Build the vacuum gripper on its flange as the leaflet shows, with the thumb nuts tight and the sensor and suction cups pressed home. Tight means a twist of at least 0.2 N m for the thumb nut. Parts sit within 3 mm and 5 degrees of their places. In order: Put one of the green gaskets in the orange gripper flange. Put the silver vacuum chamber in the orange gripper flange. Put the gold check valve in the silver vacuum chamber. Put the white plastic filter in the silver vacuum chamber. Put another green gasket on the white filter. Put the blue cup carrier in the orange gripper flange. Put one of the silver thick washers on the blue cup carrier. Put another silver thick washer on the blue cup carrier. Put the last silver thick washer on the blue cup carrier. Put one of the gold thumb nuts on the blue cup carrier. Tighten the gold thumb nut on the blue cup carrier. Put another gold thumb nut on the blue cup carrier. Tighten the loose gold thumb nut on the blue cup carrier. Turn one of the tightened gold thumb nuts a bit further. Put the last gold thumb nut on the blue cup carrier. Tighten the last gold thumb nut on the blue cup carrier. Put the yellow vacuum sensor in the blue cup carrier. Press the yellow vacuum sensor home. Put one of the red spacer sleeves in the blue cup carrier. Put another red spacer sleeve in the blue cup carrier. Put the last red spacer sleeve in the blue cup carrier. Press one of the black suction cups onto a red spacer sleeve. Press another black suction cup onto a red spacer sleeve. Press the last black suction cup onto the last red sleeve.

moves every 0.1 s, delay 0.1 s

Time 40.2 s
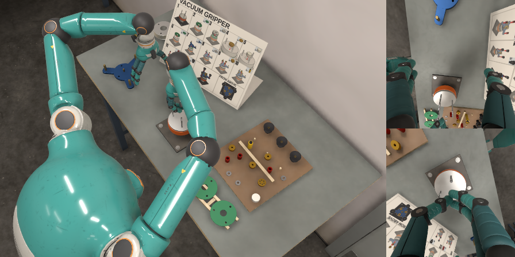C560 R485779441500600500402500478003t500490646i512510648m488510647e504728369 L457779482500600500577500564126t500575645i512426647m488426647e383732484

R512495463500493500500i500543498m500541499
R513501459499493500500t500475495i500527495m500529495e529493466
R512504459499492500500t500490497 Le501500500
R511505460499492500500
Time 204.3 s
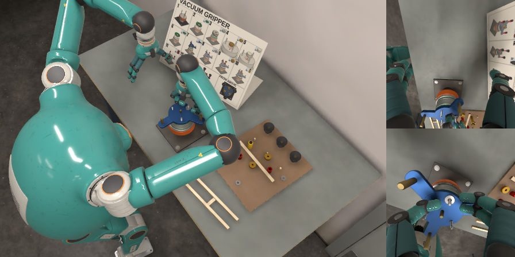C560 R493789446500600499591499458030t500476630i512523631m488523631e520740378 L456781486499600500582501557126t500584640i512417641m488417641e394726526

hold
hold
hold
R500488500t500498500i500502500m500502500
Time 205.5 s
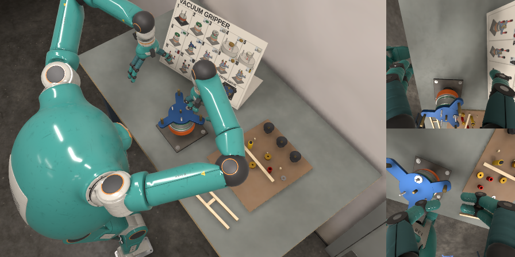C560 R507776428500600500586500449034t500474630i512525631m488525631e523734359 L456781486499600499582501557126t500584640i512417641m488417641e393726526

R527516464500507500500
R526520464499508500500
R524522464499508500500
R523525465500508500500
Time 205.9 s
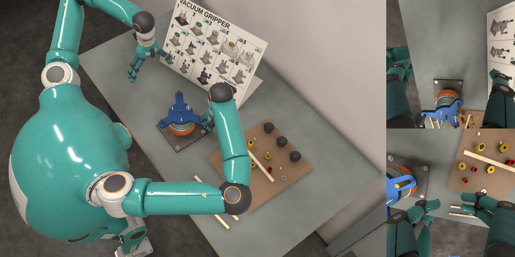C560 R518783412500600500580500440034t500474630i512525631m488525631e524738341 L456781486499600499582501557126t500584640i512417641m488417641e394726526

R524526465500508500500
R524525465500508500500e492505464
R525526465500508500500 Le500502500
R523529468500508500500
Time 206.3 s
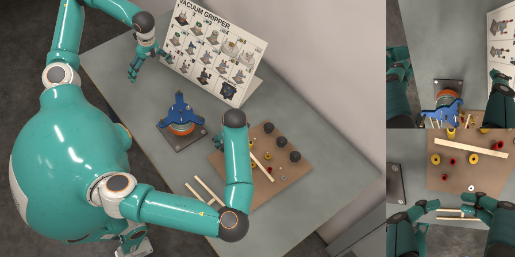C560 R527793399500600500573500432034t500474630i512525631m488525631e521742324 L456781486499600500582501557126t500584640i512417641m488417641e394726526

R520529472500507499500
R513536479499505500500
R508536488500503500500
R505530494500502500500
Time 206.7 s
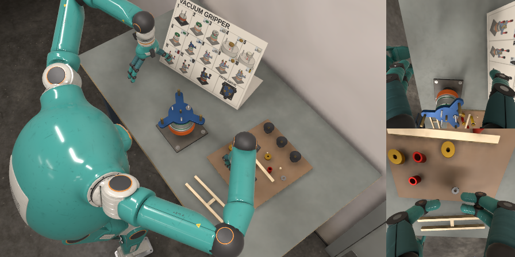C560 R535809386499600500566500425034t500474630i512525631m488525631e518745314 L456781486499600500582501557126t500584640i512417641m488417641e394726526

R502521496
R501512498500501500500
hold
hold
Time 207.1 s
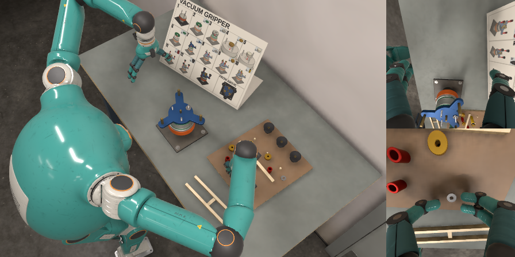C560 R537817384499600500565501424034t500474630i512525631m488525631e518749313 L456781486499600500582501557126t500584640i512417641m488417641e394726526

hold
R499504501500500499500
R500508501
R500509501
R500506501
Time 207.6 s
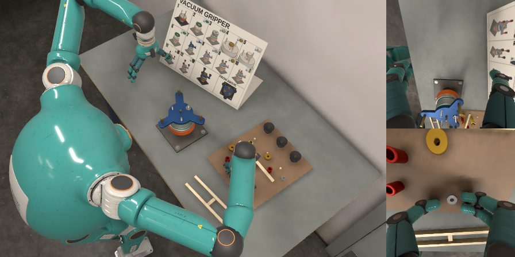C560 R536819385500600500564500424034t500474630i512525631m488525631e518750313 L456781486499600500582501557126t500584640i512417641m488417641e394726526

R500503500
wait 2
Rt500506500i500495500m500495500
hold
Ri500495500
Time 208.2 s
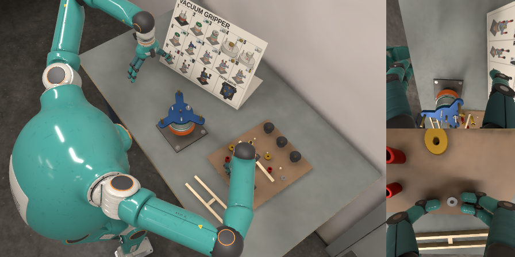C560 R536820385500600500564500424032t500475629i512524631m488524630e518750313 L456781486499600500582501557126t500584640i512417641m488417641e394726526

Rt500503500i500495500m500495500
Ri500495500m500495500
Rt500502500i500495500
Rt500503500i500495500m500495500
